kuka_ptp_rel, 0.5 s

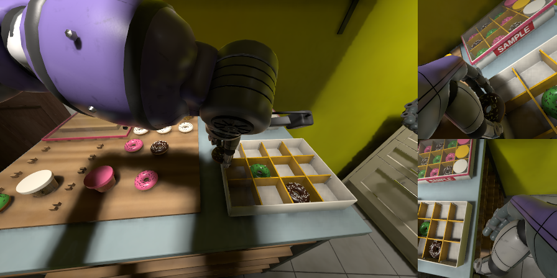R joints 132 84 -65 75 -63 111 -148, 411 -440 181, -41 68 -61, 81 -3 -59, 39, tips 15 20 124, 21 74 125, 4 74 125, -12 75 122. L joints 148 14 -95 119 71 -90 106, 460 -60 72, 0 0 -100, -100 0 0, 49, tips 15 -15 125, 24 -78 125, 6 -80 125, -10 -41 60. Torso joints 234. Base. Camera 221 -6 324, 76 -5 -65, -7 -100 0

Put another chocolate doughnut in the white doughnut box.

R: PTP_REL {A1 0.06, A2 -0.03, A3 0.02, A4 0.00, A5 -0.01, A6 0.05, A7 0.05}
L: PTP_REL {A1 -0.92, A2 -6.09, A3 0.23, A4 -0.72, A5 -0.34, A6 -1.72, A7 4.66}
L: GRIP(34.5)
